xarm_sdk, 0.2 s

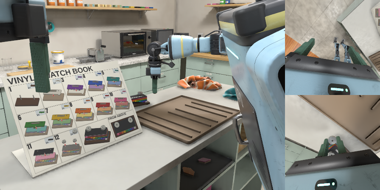R 400 -633 74, 0 1 -100, -23 97 1, 26. L 451 300 335, 1 0 -100, 0 -100 0, 110. Base. Camera 230 571 434, 18 -94 -30, -98 -19 0
right.set_servo_cartesian([399.7, -632.7, 74.1, 179.4, 0.2, -166.9])
right.set_gripper_position(200)
left.set_servo_cartesian([450.7, 300.4, 334.8, -179.9, -0.4, -0.1])
left.set_gripper_position(850)
base.move(0.0, 0.0, 0.0)

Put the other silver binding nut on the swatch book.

right.set_servo_cartesian([421.4, -623.4, 77.1, 179.9, 0.2, -158.4])
right.set_gripper_position(1)
left.set_servo_cartesian([450.7, 300.5, 334.6, -179.9, -0.4, -0.1])
base.move(0.1, 0.1, 0.0)
